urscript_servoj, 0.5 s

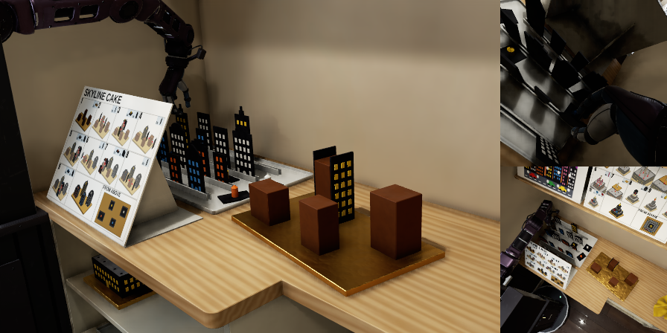R joints 17 97 -70 45 -33 71 23, 169 -678 161, 6 -40 -91, 3 92 -40, 22, tips 12 22 105, 20 57 105, 6 57 105, -9 33 55, -18 33 50. Torso joints 770. Base. Camera -1162 210 486, 73 -61 -31, -66 -75 -8
servoj([0.2917, 1.6910, -1.2200, 0.7916, -0.5799, 1.2449, 0.4049])
rq_move(184)
set_thumb([0.012, 0.022, 0.105])
set_index([0.020, 0.057, 0.105])
set_middle([0.006, 0.057, 0.105])
set_ring([-0.009, 0.033, 0.055])
set_little([-0.018, 0.033, 0.050])
set_torso([0.770])
set_base([0.000, 0.000, 0.0000])

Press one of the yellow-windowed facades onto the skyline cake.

servoj([0.2808, 1.6444, -1.2355, 0.7596, -0.5670, 1.2168, 0.3862])
set_little([-0.018, 0.033, 0.049])
set_base([0.000, 0.000, 0.0001])
